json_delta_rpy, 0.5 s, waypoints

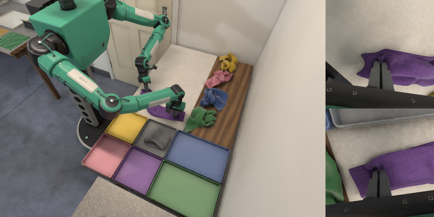R 661 -9 23, 0 0 -100, -100 -7 0, 2. L 396 112 19, 19 -17 -97, 74 -62 26, 3. Base. Camera 894 -696 1013, -26 56 -79, 91 42 0

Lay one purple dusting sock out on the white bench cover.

{"right": {"position": {"x": 19.4, "y": 14.7, "z": 7.3}, "rotation": {"roll": 0.0, "pitch": 0.0, "yaw": 3.9}, "grip": 0.01}, "left": {"position": {"x": 0.0, "y": 0.1, "z": 0.0}, "rotation": {"roll": -0.1, "pitch": 0.0, "yaw": 0.0}, "grip": 0.00}, "base": {"forward": 0.0, "left": -0.2, "turn_left": 0.0}}
